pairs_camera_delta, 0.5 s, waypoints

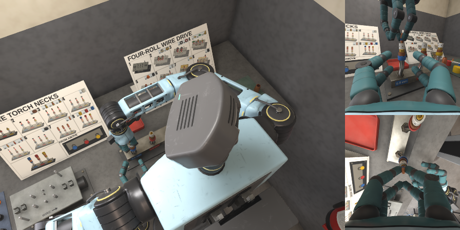R -178 111 977, 2 50 87, 72 59 -36, 3, tips 19 -8 132, 19 12 132, -19 6 130, -19 -5 130. L -153 192 1001, -11 -95 30, 99 -11 4, 42, tips 19 29 131, 19 -30 132, -19 -29 131, -19 29 131. Base. Camera 1079, -2 -50 -86

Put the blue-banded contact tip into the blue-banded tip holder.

R: position x=-4 y=-6 z=+4 rotation rx=+0.7 ry=+12.6 rz=+22.3 grip=-3 thumb thumb_x=+0 thumb_y=+9 thumb_z=-4 index index_x=+0 index_y=-19 index_z=-10 middle middle_x=+0 middle_y=-12 middle_z=-6 ring ring_x=+0 ring_y=+13 ring_z=-7 | L: position x=+0 y=+0 z=+0 grip=-1 thumb thumb_x=+0 thumb_y=+0 thumb_z=+0 index index_x=+0 index_y=+0 index_z=+0 middle middle_x=+0 middle_y=+0 middle_z=+0 ring ring_x=+0 ring_y=+0 ring_z=+0 | base forward=+0 left=+0 turn_left=+0.0
